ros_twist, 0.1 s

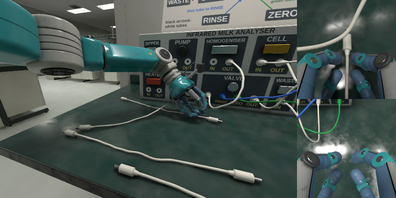R 449 -368 230, 57 0 -82, -57 -71 -40, 22, tips 0 -18 123, 18 0 123, 0 18 123, -18 0 123. L 565 -6 26, -17 -68 -71, -81 -32 50, 22, tips 0 18 123, 18 0 123, 0 -18 123, -18 0 123. Base. Head 19 19. Camera 166 30 193, 89 31 -33, 32 -95 0

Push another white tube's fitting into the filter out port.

right_twist: {linear: {x: 0.000, y: 0.000, z: 0.000}, angular: {x: 0.00, y: 0.00, z: 0.00}}
right_gripper: {position: 0.023}
right_thumb: {thumb_x: 0.000, thumb_y: 0.000, thumb_z: 0.000}
right_index: {index_x: 0.000, index_y: 0.000, index_z: 0.000}
right_middle: {middle_x: 0.000, middle_y: 0.000, middle_z: 0.000}
right_ring: {ring_x: 0.000, ring_y: 0.000, ring_z: 0.000}
left_twist: {linear: {x: -0.003, y: -0.022, z: -0.008}, angular: {x: 0.00, y: 0.00, z: 0.00}}
left_gripper: {position: 0.022}
left_thumb: {thumb_x: 0.000, thumb_y: 0.000, thumb_z: 0.000}
left_index: {index_x: 0.000, index_y: 0.000, index_z: 0.000}
left_middle: {middle_x: 0.000, middle_y: 0.000, middle_z: 0.000}
left_ring: {ring_x: 0.000, ring_y: 0.000, ring_z: 0.000}
cmd_vel: {linear: {x: 0.000, y: 0.000}, angular: {z: 0.00}}
head: {pan: 0.00, tilt: 0.00}
